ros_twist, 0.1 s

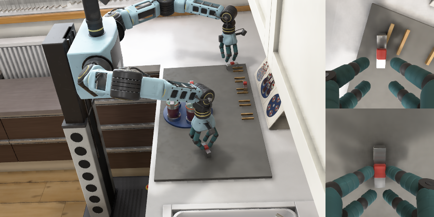R 460 -298 51, 0 -1 -100, -93 -37 1, 13, tips 19 -14 131, 19 15 131, -19 12 130, -19 -12 130. L 601 290 82, 0 0 -100, 33 -95 0, 26, tips 18 21 132, 19 -21 131, -19 -21 131, -19 21 131. Base. Camera 456 -1433 1064, -10 80 -59, 99 5 -9

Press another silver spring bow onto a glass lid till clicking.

right_twist: {linear: {x: 0.000, y: 0.000, z: 0.000}, angular: {x: 0.00, y: 0.00, z: 0.00}}
right_gripper: {position: 0.000}
right_thumb: {thumb_x: 0.000, thumb_y: 0.000, thumb_z: 0.000}
right_index: {index_x: 0.000, index_y: 0.000, index_z: 0.000}
right_middle: {middle_x: 0.000, middle_y: 0.000, middle_z: 0.000}
right_ring: {ring_x: 0.000, ring_y: 0.000, ring_z: 0.000}
left_twist: {linear: {x: 0.000, y: 0.000, z: 0.000}, angular: {x: 0.00, y: 0.00, z: 0.00}}
left_gripper: {position: 0.027}
left_thumb: {thumb_x: 0.000, thumb_y: 0.000, thumb_z: 0.000}
left_index: {index_x: 0.000, index_y: 0.000, index_z: 0.000}
left_middle: {middle_x: 0.000, middle_y: 0.000, middle_z: 0.000}
left_ring: {ring_x: 0.000, ring_y: 0.000, ring_z: 0.000}
cmd_vel: {linear: {x: 0.000, y: 0.000}, angular: {z: 0.00}}
